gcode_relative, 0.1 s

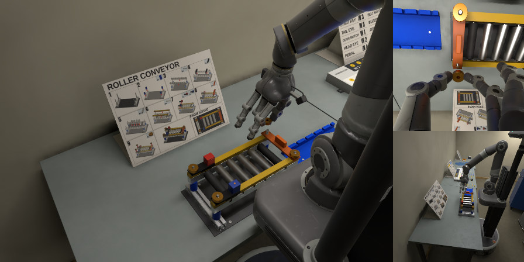R 366 -67 981, 6 3 -100, -2 100 3, 24, tips 0 -25 175, 30 94 176, 0 22 177, -30 94 176. Base. Camera -180 523 1635, 64 -38 -67, -52 -85 -1

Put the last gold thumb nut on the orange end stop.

G91 G1 X-2.0 Y-0.4 Z-3.0 A0.0 B0.0 C0.0 S9.4
